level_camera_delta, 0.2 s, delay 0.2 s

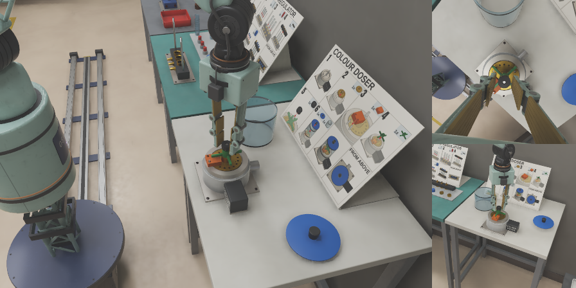R 34 642 705, 0 100 0, 79 0 -61, 40. Base. Camera 786, 1 68 73, 100 -1 0

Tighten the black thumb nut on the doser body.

R500500500500423500500
